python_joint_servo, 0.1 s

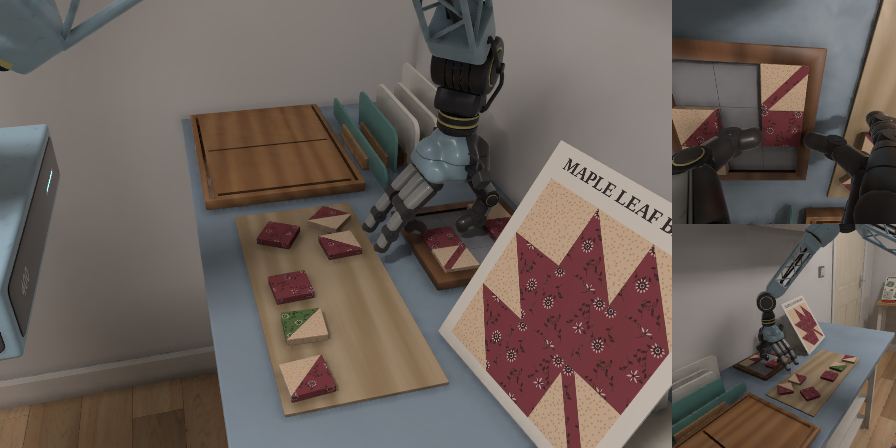R joints 7 55 34 96 -39 44 -134, 725 205 40, -4 0 -100, -100 0 4, 50, tips 0 -39 161, 30 110 167, 0 35 161, -30 111 168. Torso joints 554. Camera 333 -595 598, 22 82 -53, 97 -26 1
arm.servo_j([0.117, 0.956, 0.590, 1.673, -0.687, 0.770, -2.342])
arm.gripper.move(0.050)
arm.move_thumb(0.000, -0.039, 0.161)
arm.move_index(0.030, 0.110, 0.167)
arm.move_middle(0.000, 0.035, 0.161)
arm.move_ring(-0.030, 0.111, 0.168)
torso.move(0.554)

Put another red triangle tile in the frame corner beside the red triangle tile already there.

arm.servo_j([0.120, 0.924, 0.597, 1.708, -0.683, 0.765, -2.332])
arm.gripper.move(0.052)
arm.move_index(0.030, 0.120, 0.161)
arm.move_middle(0.000, 0.037, 0.164)
arm.move_ring(-0.030, 0.121, 0.160)
